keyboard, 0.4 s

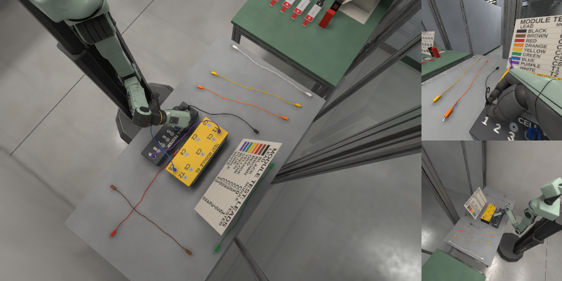R -104 1181 420, 25 79 56, 91 0 -40, 1, tips 20 41 149, 23 68 151, 8 54 75, -14 52 67. Base. Camera 1289, 0 98 22, 100 0 0

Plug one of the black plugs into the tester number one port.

> d1 f10 s1 x1
